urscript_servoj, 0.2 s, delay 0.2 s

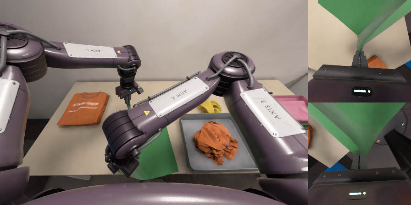R joints 97 -4 -95 121 -69 -6 73, 224 121 237, 1 28 -96, -62 -75 -22, 2. L joints 111 15 -127 79 -74 24 15, 544 145 236, -5 17 -98, -71 68 16, 2. Torso joints 814. Base. Head 0 50. Camera 132 -14 724, 64 1 -77, 0 -100 -1
servoj([1.6917, -0.0684, -1.6633, 2.1081, -1.2049, -0.1095, 1.2681]) # right
rq_move(250) # right
servoj([1.9445, 0.2656, -2.2095, 1.3802, -1.2926, 0.4156, 0.2571]) # left
rq_move(251) # left
set_torso([0.814])
set_base([0.000, 0.000, 0.0000])
set_head([0.0009, 0.8743])

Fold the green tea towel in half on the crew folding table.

servoj([1.6911, -0.0642, -1.6635, 2.1135, -1.2041, -0.1083, 1.2678]) # right
rq_move(255) # right
servoj([1.9444, 0.2649, -2.2084, 1.3807, -1.2911, 0.4121, 0.2606]) # left
rq_move(255) # left
set_base([0.000, 0.000, 0.0003])
